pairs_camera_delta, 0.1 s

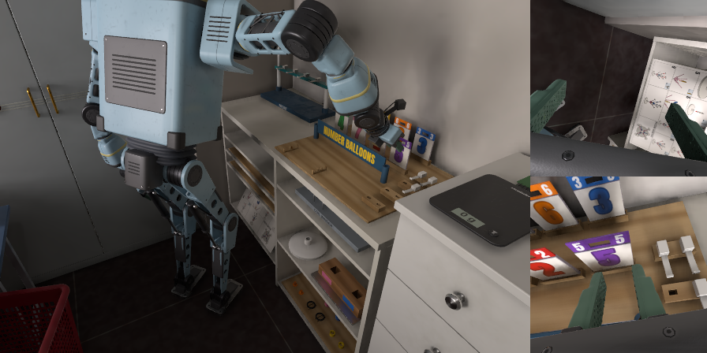R 409 -98 1105, 63 38 68, 52 45 -73, 30. L -508 72 1732, 47 45 76, 71 -71 -2, 110. Base. Camera 1435, -3 -84 -55

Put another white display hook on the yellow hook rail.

R: position x=+6 y=+40 z=-32 rotation rx=+0.0 ry=+0.4 rz=+0.3 | L: position x=+0 y=+0 z=+0 | base forward=+0 left=+0 turn_left=+0.0
